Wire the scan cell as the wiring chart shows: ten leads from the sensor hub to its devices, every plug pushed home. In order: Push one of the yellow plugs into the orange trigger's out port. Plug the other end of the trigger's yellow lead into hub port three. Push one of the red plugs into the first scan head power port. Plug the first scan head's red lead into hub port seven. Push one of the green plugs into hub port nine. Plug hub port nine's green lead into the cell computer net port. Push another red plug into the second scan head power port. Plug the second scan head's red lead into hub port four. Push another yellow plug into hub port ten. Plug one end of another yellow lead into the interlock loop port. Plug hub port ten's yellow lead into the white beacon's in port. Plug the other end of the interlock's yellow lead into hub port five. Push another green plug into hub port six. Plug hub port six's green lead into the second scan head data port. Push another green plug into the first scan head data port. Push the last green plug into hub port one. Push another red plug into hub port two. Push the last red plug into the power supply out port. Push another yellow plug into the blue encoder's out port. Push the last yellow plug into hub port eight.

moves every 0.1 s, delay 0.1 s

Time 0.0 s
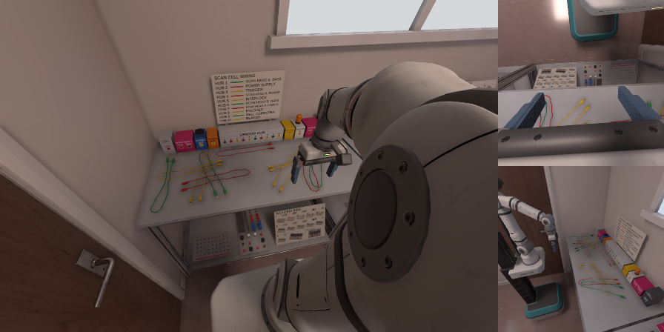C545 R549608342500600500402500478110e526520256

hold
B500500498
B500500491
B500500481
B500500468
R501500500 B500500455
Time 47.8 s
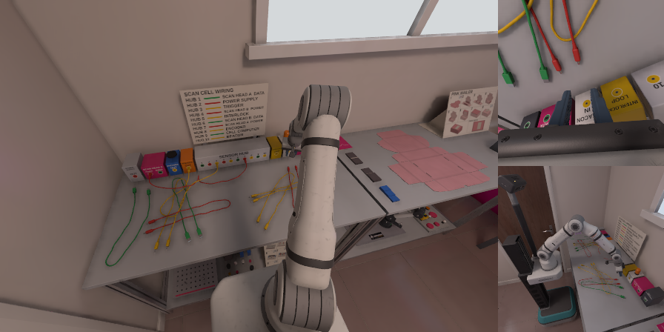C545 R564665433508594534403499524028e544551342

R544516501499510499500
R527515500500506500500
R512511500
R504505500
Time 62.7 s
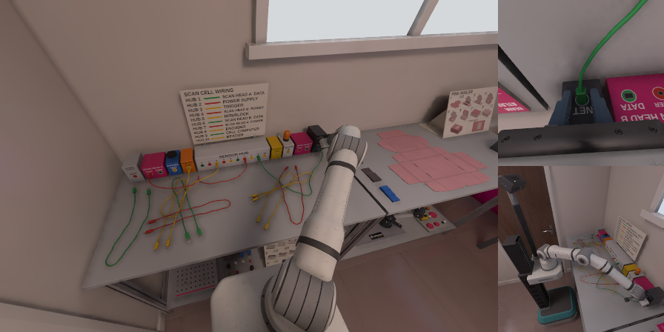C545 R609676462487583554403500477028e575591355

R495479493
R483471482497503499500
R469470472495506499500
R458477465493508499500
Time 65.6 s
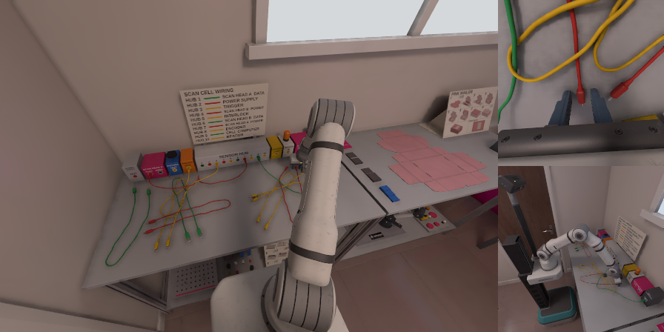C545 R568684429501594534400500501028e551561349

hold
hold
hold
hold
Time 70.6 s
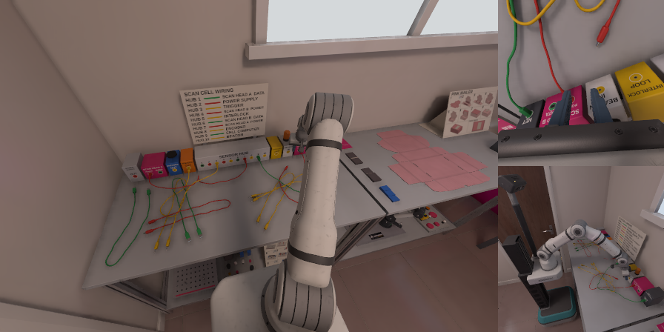C545 R565663439508594534403500522028e545554344

R480507480500522500500
R481511481500521500500
R483514482499519501500
R486516486499515501500
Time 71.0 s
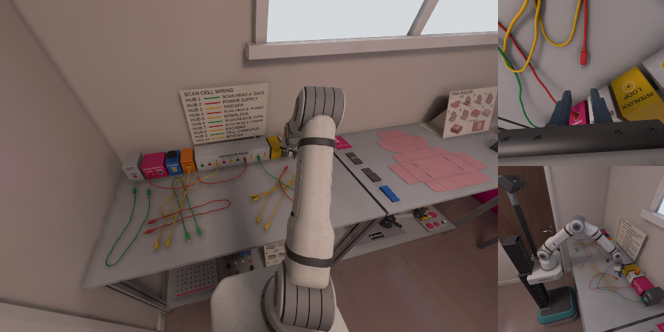C545 R557667431517594530414500551028e538551343

R491516491500509500500
R496512496500505500500
hold
hold
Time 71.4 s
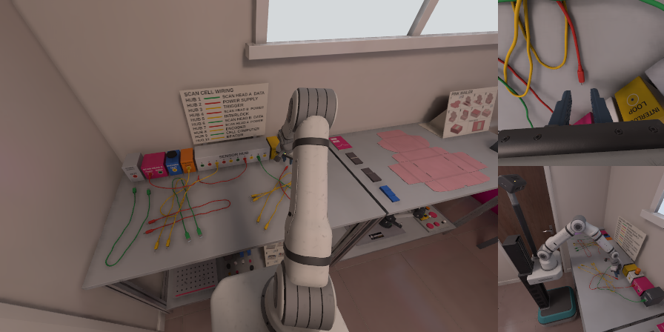C545 R554672428520594528419500559028e536553345

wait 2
R500500499
R500502500500499500500
R500505501
R500511502500499500500
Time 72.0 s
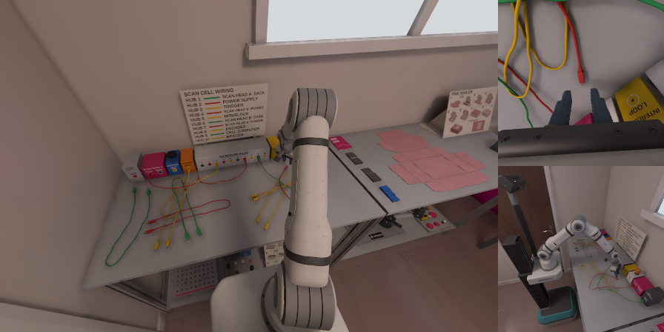C545 R554672429519594528418500558028e536553345

R500517501500498500500
R500521501
R500520501
R500517500
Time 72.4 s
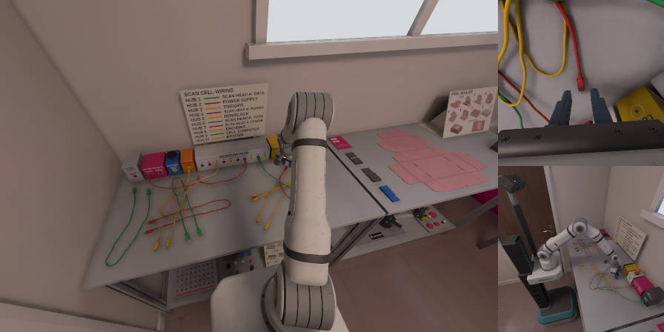C545 R554680429519594528417500556028e537558349

R500511500
R500506499
hold
R500500500
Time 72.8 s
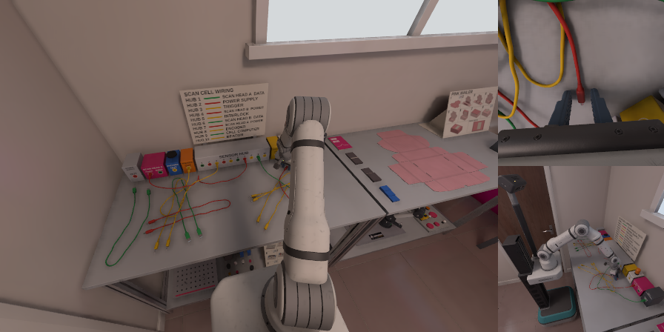C545 R554684429519594528417500556028e537560350

R500499500500500500472
hold
hold
R500500500
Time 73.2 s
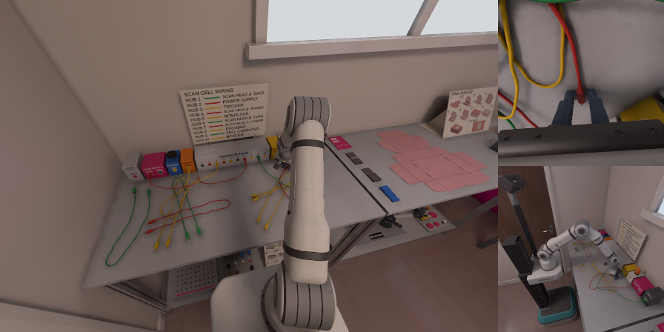C545 R554684429519594528417500556013e537560350

hold
hold
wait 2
R498490499
R493479499500499500500
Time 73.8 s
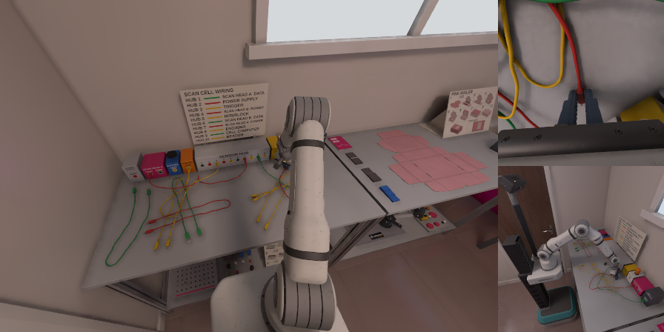C545 R554684429519594528417500556011e537559350

R479469496500495500500
R464465494500490500500
R452469493500486500500
R446478492500483500500
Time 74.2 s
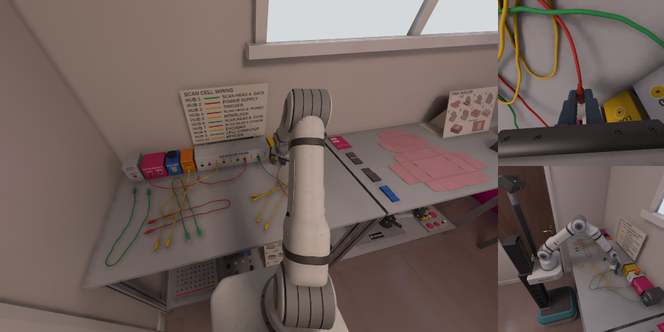C545 R543671427516594531412500547011e530549342

R443486492500481500500
R442490492500481500500
R441494492500481500500
R440497492500482501500
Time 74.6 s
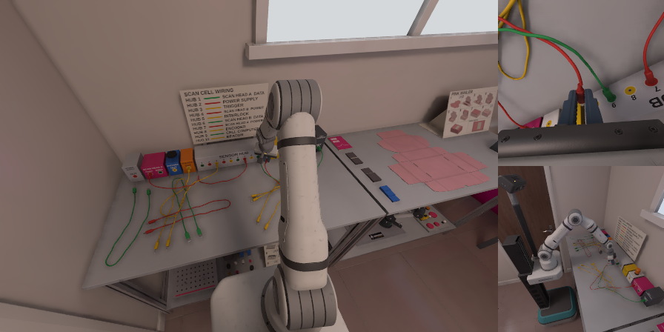C545 R518665424508594534402500521011e520545337

R440501493500482501500
R440504493500482500500
R441507494500482500500
R442511496500483501500
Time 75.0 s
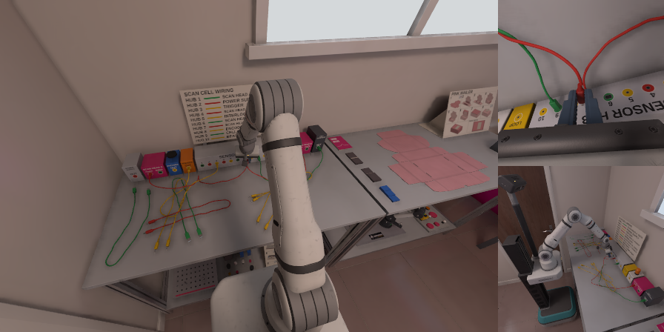C545 R492666421499594535400501494011e509546336

R446516499501487501500
R452520501501491501500
R468519503
R485515504
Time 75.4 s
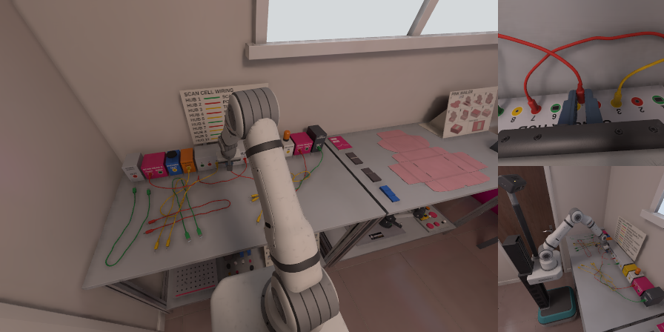C545 R470673421492593535403500477011e500553339

R495508503
hold
R500499500500500500500
hold
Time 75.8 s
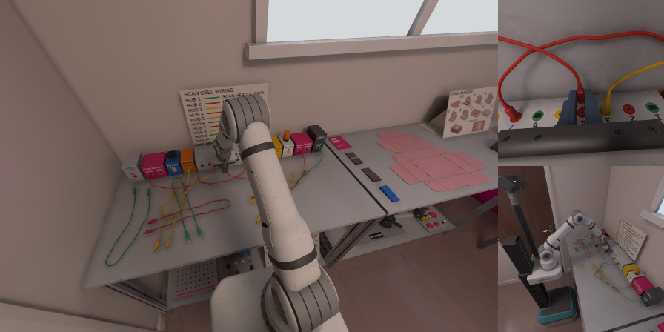C545 R468676422491593535403500477011e499555341

hold
R499499505
R498498510
R498499510
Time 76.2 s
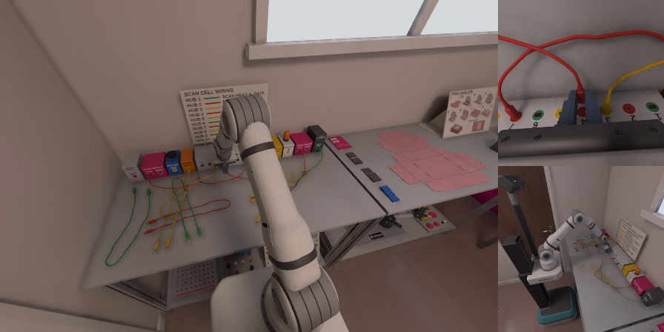C545 R468676423491593535403500477011e499556342

R499500508
R499500507
R498500507
R498499508
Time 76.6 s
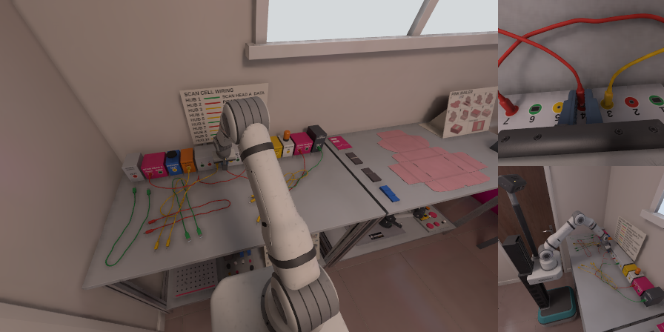C545 R467676427491593535403500477011e498558343

R499499509
R498499511
R498499513
R498500512
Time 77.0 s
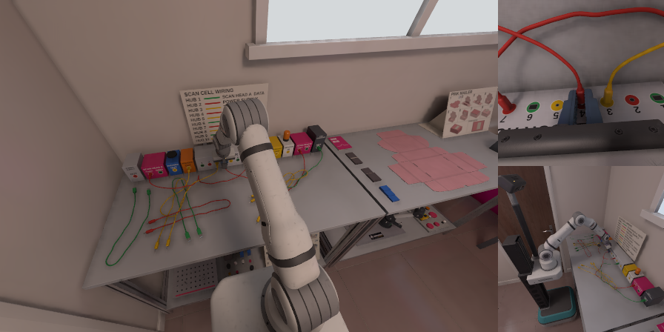C545 R466676429492594533403500477011e498560345

R499499508
R500499504
R501499500
R501499499
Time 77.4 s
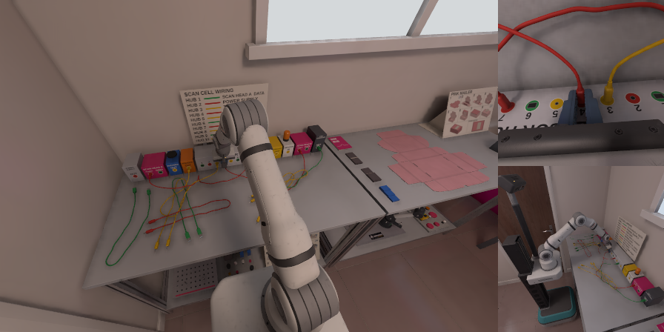C545 R466676429492594534403500477011e498559344

hold
R501499499
hold
R501499499500500500517
hold
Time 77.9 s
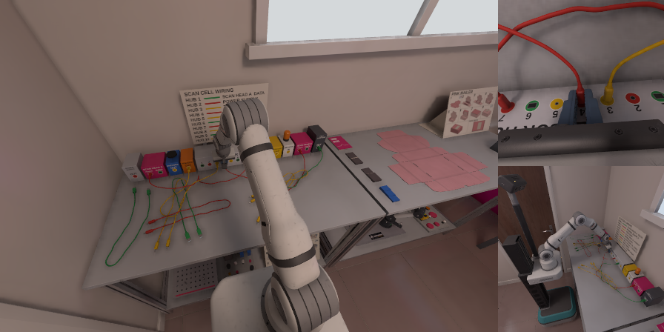C545 R466676429491593535403500477011e498559344

hold
hold
hold
hold
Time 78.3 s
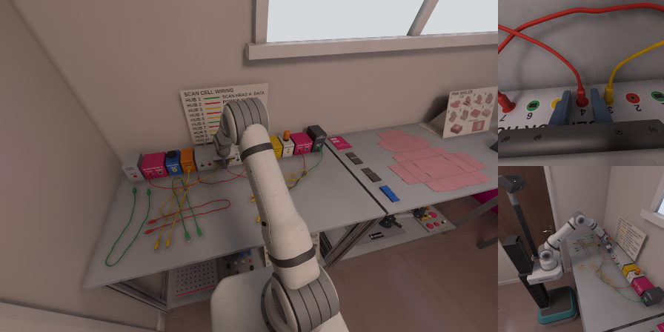C545 R467676428491593535403500477028e498559344

R500498499
R502490496
R505481492
R515473480501496500500
R525471468501491500500
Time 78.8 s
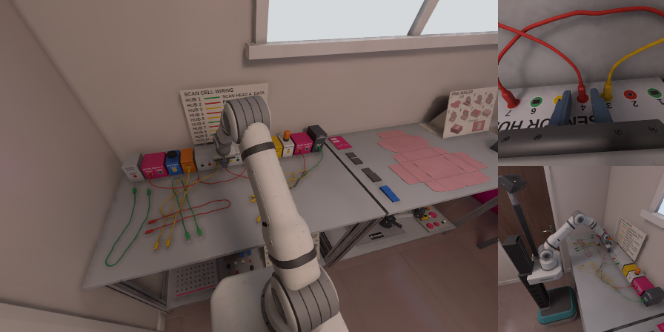C545 R468670426491593535403500476028e501552339

R530477463502489501500
R529486464502488501500
R526494468501489500500
R523497472501491500500
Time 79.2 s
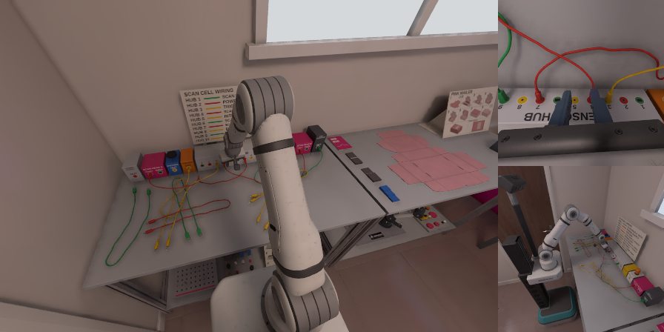C545 R480662411484592536408500460028e511539328

R520499476501492501500
R518500479501493501500
R516501481501493500500
R515502482501493500500
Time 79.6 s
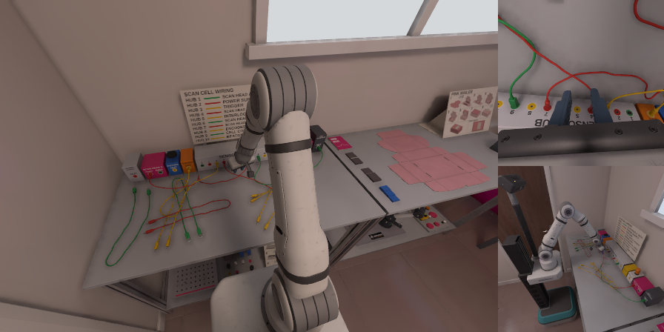C545 R489661400480591536413500450028e516535322

R515503482501494501500
R515503482501494501500
R515504481501493500500
R516505481501493500500
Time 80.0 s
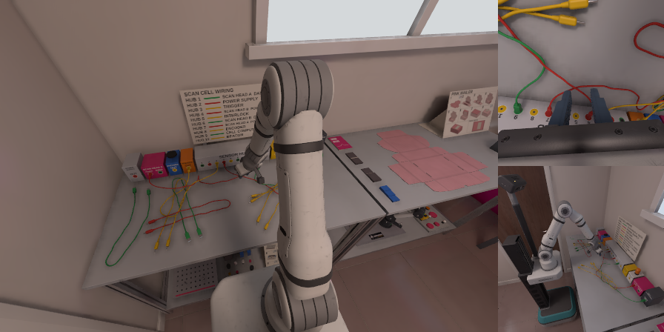C545 R496663392476591535418500442028e520532320

R517507480501492501500
R519509479501492501500
R519512479501492501500
R516514480501492501500
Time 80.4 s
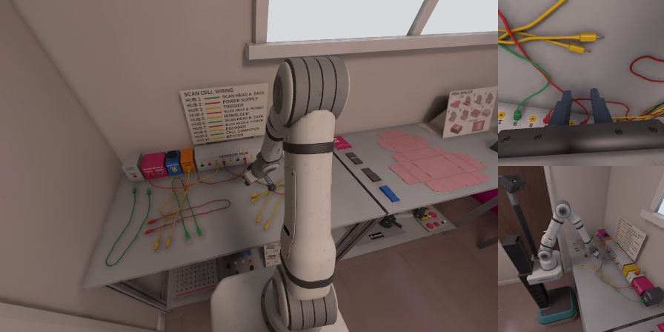C545 R504666384471590533425500434028e525532319

R511514487
R506511494500498500500
R502506497
hold
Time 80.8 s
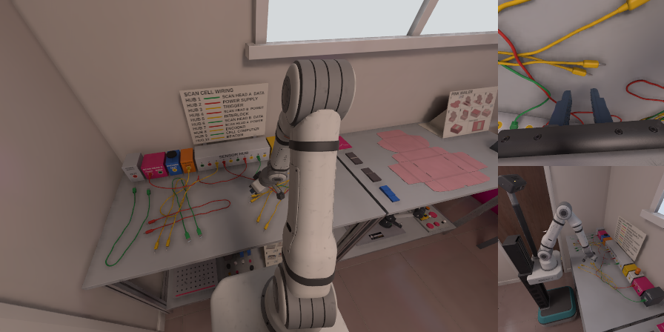C545 R508671379468589531429500429028e528533322

hold
hold
R499499500500497499500
R499497499500492499500
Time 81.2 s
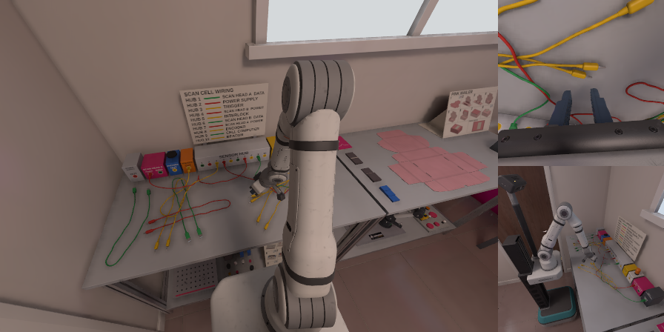C545 R508671378468590531430500429028e528533322

R499497498499485499500
R499498497499478499500
R500499496499474498500
R500500496499472497500
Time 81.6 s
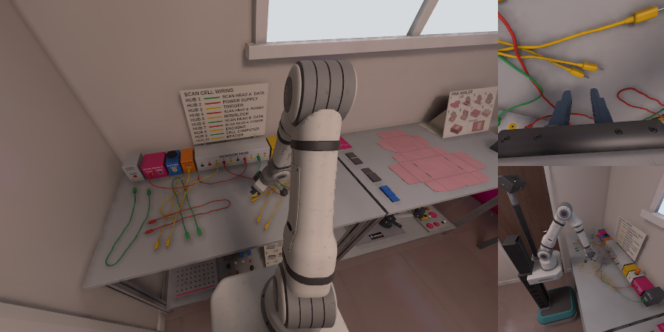C545 R507670377463590521451500413028e529534323

R499500496499471497500
R499500496499470497500
R499500496499470498500
R499501496500470498500
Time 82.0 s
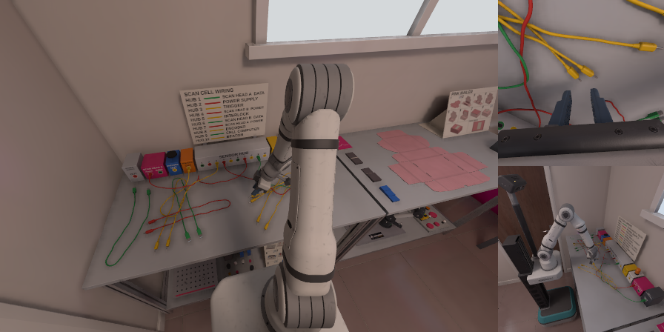C545 R507670376461592503493500400028e529536327

R499501496500470497500
R498502496500470497500
R499502496501471498500
R499502496501474498500
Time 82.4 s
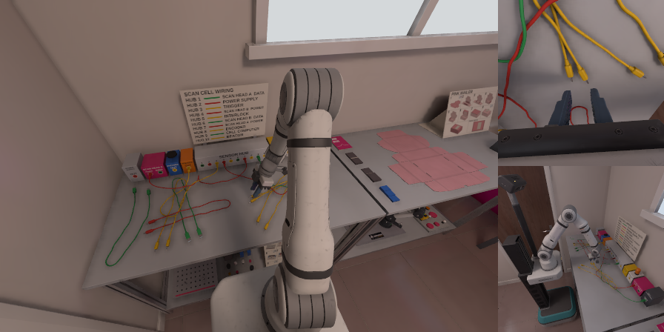C545 R506671374467593486537500407028e527539330

R499502497501481498500
R499502499501489499500
R500501500500495500500
hold
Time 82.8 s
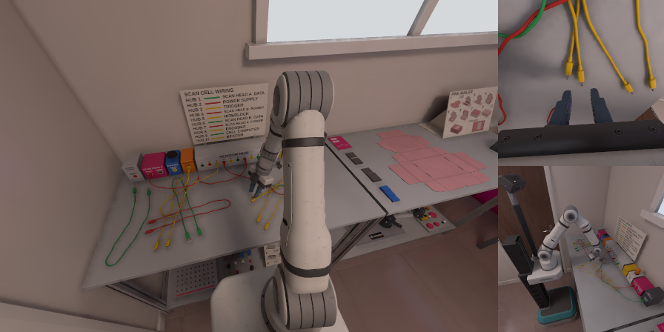C545 R506672373473594480559500419028e525540332

hold
hold
R500503497500501500493
R501507496
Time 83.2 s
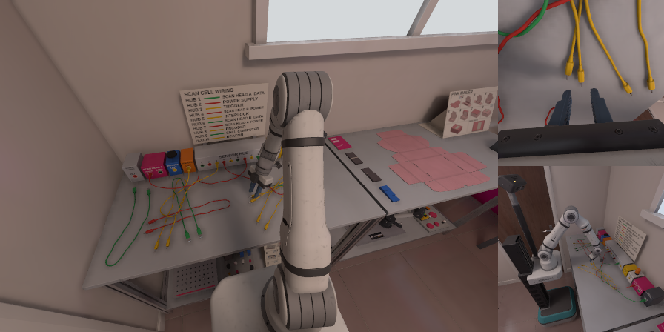C545 R506672373473594480559500419028e525540332

R501512497500502500500
R500517498
R500519499
R500518499
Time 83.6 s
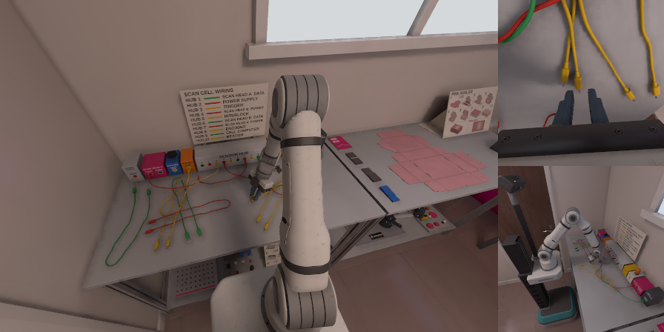C545 R506679372473594480558500418021e525544336

R500513500
R500508500
R500504500
hold
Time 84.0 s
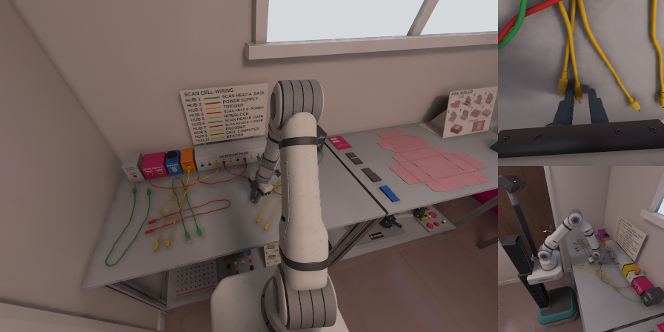C545 R506683372473594480558500418021e525546339

hold
R500499500500500500479
hold
hold
hold
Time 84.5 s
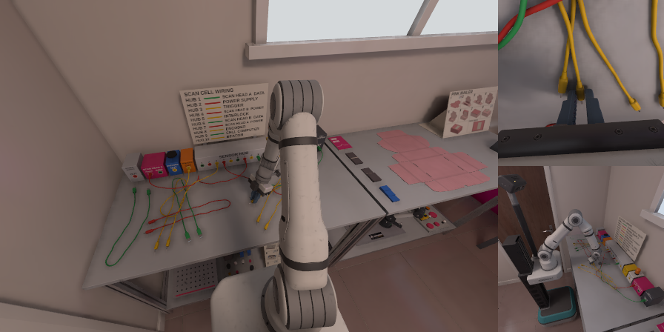C545 R506683372473594480558500418012e525546339

hold
hold
R501490501
R502478504500502500500
R505470512500510500500
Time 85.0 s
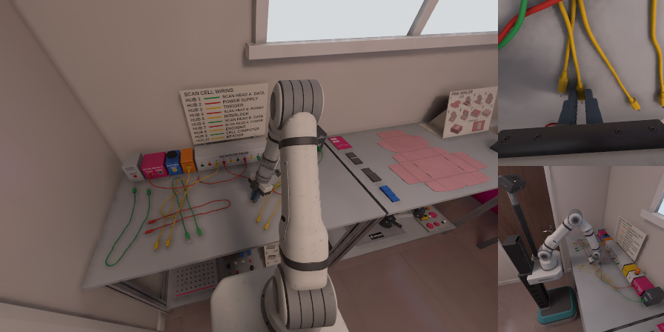C545 R506680372472594480557500418011e525544336

R507468520500519501500
R509474525500526501500
R510481525500529500500
R510486526500529500500
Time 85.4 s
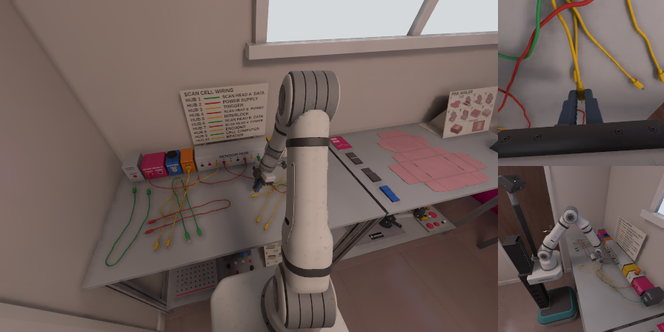C545 R509668381467594490530500405011e529539330

R510489527500529501500
R510493527500530501500
R510494528500530500500
R509496528500529500500
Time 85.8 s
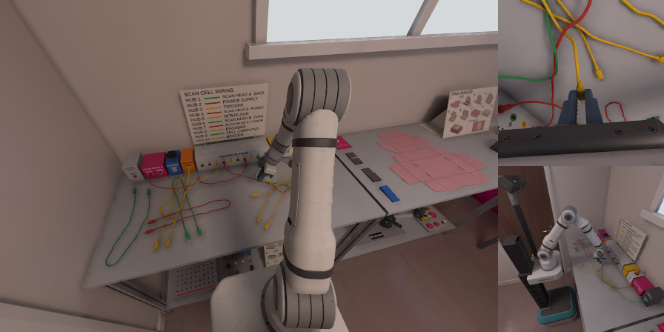C545 R514664393465594505485500401011e532538329

R510497528501529500500
R510499528501529500500
R510500528500529500500
R510502528500528500500
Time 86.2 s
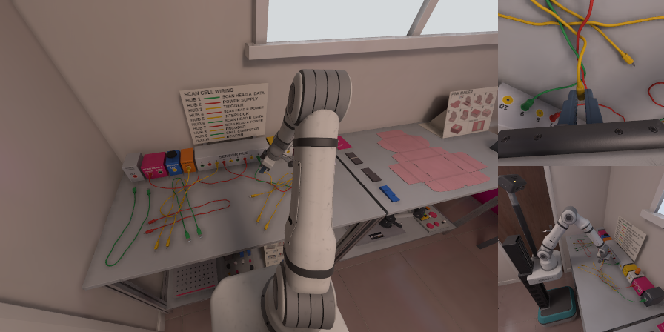C545 R518663405470594520445500417011e532540331

R510502529501528500500
R509504528501527500500
R508505527500526500500
R508506527500524500500
